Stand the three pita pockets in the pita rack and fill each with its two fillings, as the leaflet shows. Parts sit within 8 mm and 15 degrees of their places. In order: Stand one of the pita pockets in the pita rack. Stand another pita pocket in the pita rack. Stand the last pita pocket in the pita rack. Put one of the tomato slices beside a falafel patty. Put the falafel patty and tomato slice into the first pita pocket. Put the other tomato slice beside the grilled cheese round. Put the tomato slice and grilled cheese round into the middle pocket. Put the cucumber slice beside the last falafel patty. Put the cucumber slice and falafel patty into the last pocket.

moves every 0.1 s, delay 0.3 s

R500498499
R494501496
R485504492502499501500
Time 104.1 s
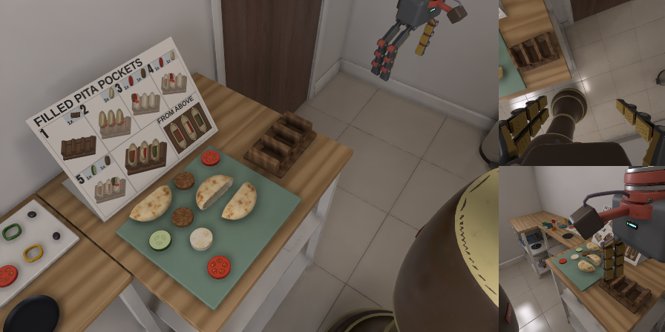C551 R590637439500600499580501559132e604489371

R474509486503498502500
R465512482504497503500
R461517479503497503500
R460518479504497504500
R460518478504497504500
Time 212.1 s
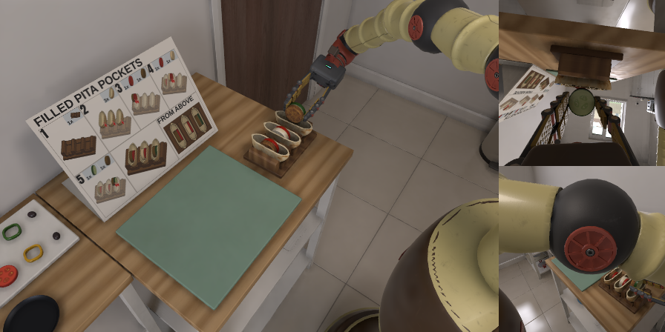C551 R535682451439527425579517442052e594599420

hold
R500498499
hold
R501498499
R501499499
hold
R500498499
hold
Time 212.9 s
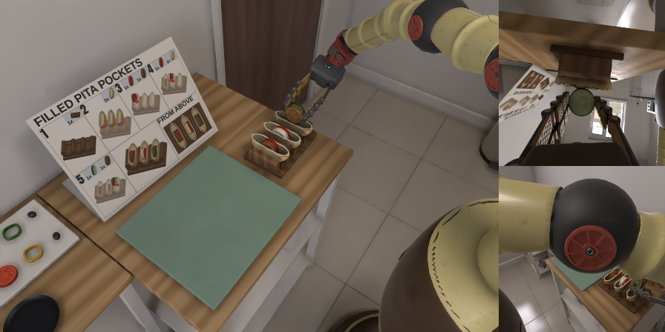C551 R534682450439527425579517442052e594599420

hold
R500500498
R500501498
R500502498
R500503498
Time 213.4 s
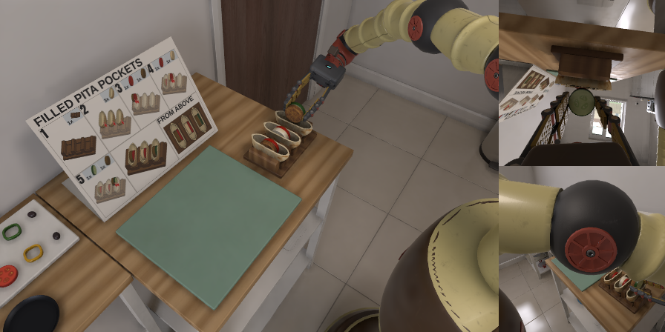C551 R534682451439527425579517442052e594599420

R500504498
R500504498
R500503499
hold
R500499499
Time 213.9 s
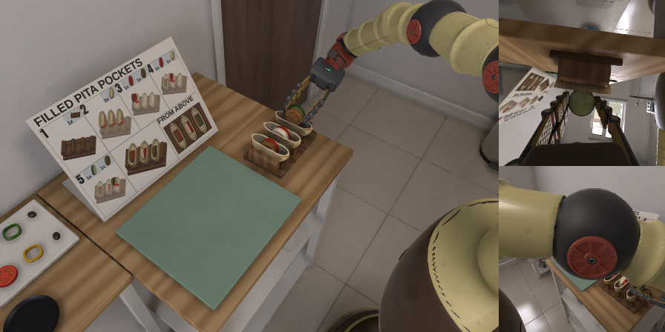C551 R534685451439527425579517442052e594601420

hold
hold
hold
R500498498500500500514
hold
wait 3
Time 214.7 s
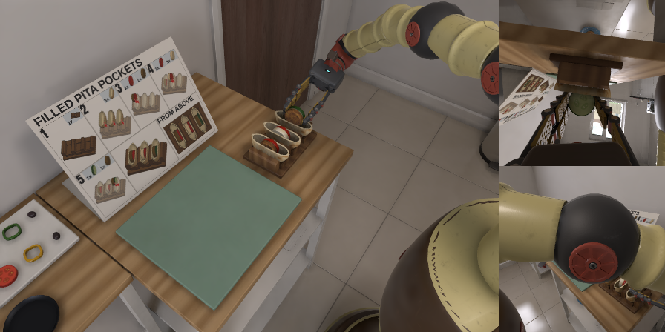C551 R534686451439527425579517442052e594603421

hold
hold
hold
R500493498501500499500
R500487498502500499505
R499480499503500498500
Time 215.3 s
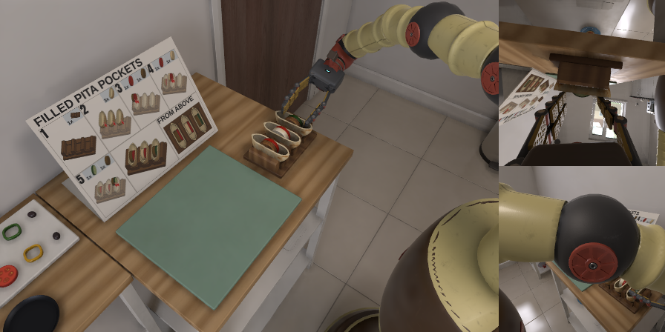C551 R534686451439527425579517442066e594603421

R499478498503500497511
R499477499504501495500
R499479498506501492520
R499480497509501490500
R498481495511501489513
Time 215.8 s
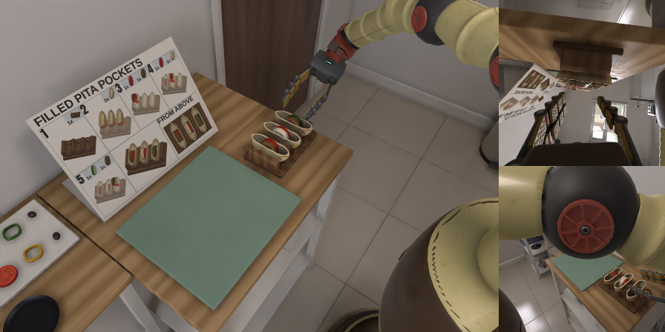C551 R534678451440532427580517442071e594594419

R497482494511501488500
R496483493511500487516
R495483492511501487500
R493484490512501488515
R492484488512501488500
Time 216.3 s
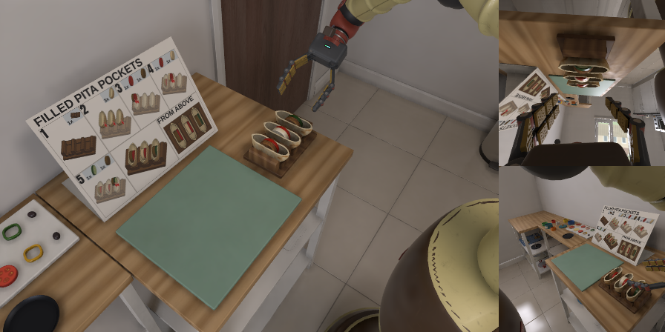C551 R533669449446554435581511442099e592571413

R491485487511501487515
R490485487511501487500
R490487486511501488510
R492489488509500490500
R494492491506500493500
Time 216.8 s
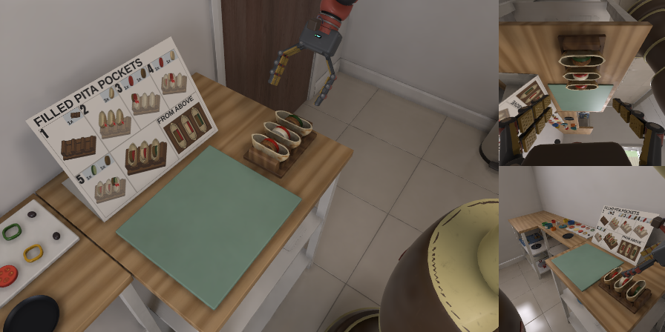C551 R529662444460577450581504441126e587550399

R497496496503500497500
R500498499
hold
hold
hold
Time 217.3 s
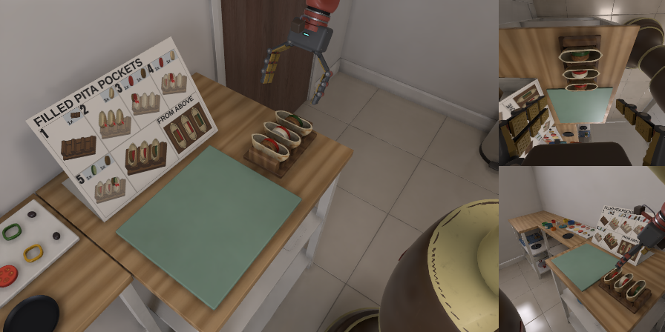C551 R525659440470586460580501441132e583539389

hold
hold
hold
hold
hold
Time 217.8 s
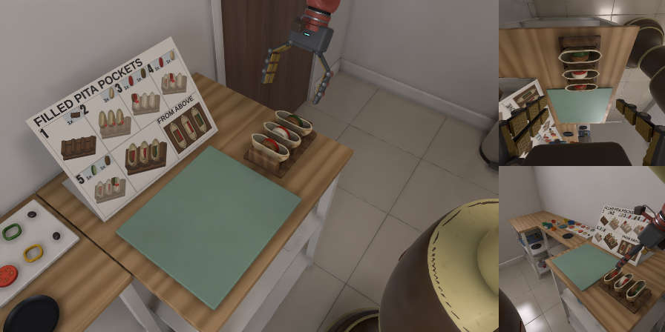C551 R526659440470586460581501441132e583539389

hold
hold
hold
hold
hold
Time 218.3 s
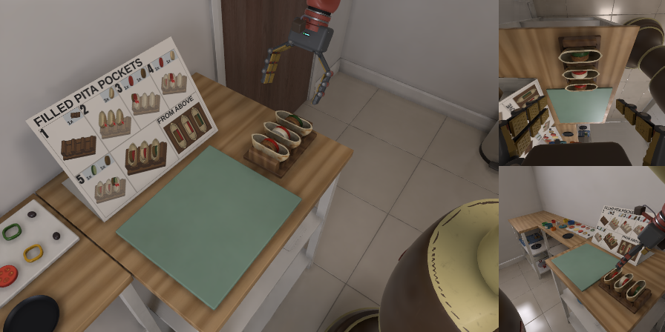C551 R526659440470586460581501441132e583539389

done
